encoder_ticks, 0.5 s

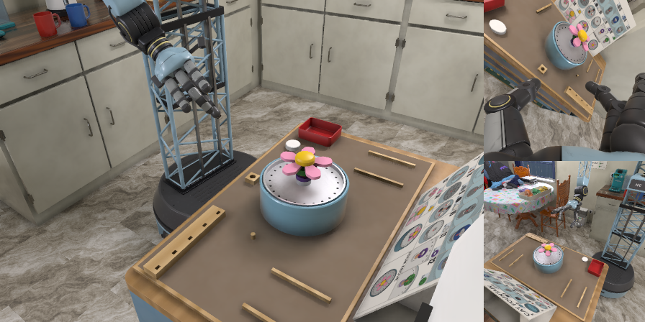R joints 92 66 32 124 -64 -25 21, 500 -396 213, 78 8 -62, 51 -64 57, 85, tips 0 -57 176, 30 124 157, 0 52 178, -30 120 161. Torso joints 782. Camera 1179 -950 666, -59 57 -58, 71 70 -4
3099,2804,2414,3455,1317,1762,2290,85,0,-57,176,30,124,157,0,52,178,-30,120,161,782

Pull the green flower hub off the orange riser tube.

3167,2906,2467,3427,1224,1740,2462,82,0,-54,176,30,124,156,0,50,178,-30,125,157,779
